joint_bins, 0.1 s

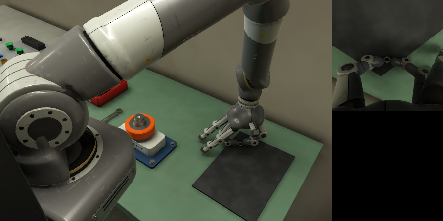R joints 38 62 21 96 -49 34 -120, 570 -205 13, 0 0 -100, -50 86 0, 15, tips 0 -21 158, 30 125 157, 0 17 160, -30 125 157. Torso joints 936. Base. Camera -142 -325 727, 67 38 -63, 48 -88 -2

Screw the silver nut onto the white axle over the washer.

128 128 128 128 128 128 128 11 128 129 128 128 128 128 128 127 128 128 128 128 128 128 128 128
